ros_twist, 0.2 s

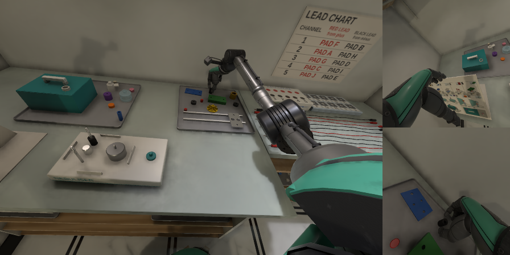R 697 -517 854, 0 1 -100, 97 -26 0, 18, tips 15 24 125, 16 70 126, 6 44 74, -10 40 66, -21 39 60. L 590 287 1179, -1 0 -100, -100 -1 1, 96, tips 15 12 123, 21 -106 124, 4 -106 125, -13 -107 122, -28 -104 102. Base. Head -31 33. Camera 172 -45 1217, 58 -43 -69, -50 -86 11

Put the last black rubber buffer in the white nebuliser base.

right_twist: {linear: {x: 0.000, y: 0.000, z: 0.000}, angular: {x: 0.00, y: 0.00, z: 0.00}}
right_gripper: {position: 0.010}
right_thumb: {thumb_x: 0.000, thumb_y: 0.028, thumb_z: 0.000}
right_index: {index_x: -0.005, index_y: -0.030, index_z: 0.000}
right_middle: {middle_x: 0.000, middle_y: 0.000, middle_z: 0.000}
right_ring: {ring_x: 0.000, ring_y: 0.000, ring_z: 0.000}
right_little: {little_x: 0.000, little_y: 0.000, little_z: 0.000}
left_twist: {linear: {x: 0.000, y: 0.000, z: 0.000}, angular: {x: 0.00, y: 0.00, z: 0.00}}
left_gripper: {position: 0.096}
left_thumb: {thumb_x: 0.000, thumb_y: 0.000, thumb_z: 0.000}
left_index: {index_x: 0.000, index_y: 0.000, index_z: 0.000}
left_middle: {middle_x: 0.000, middle_y: 0.000, middle_z: 0.000}
left_ring: {ring_x: 0.000, ring_y: 0.000, ring_z: 0.000}
left_little: {little_x: 0.000, little_y: 0.000, little_z: 0.000}
cmd_vel: {linear: {x: 0.000, y: 0.000}, angular: {z: 0.00}}
head: {pan: 0.00, tilt: 0.00}
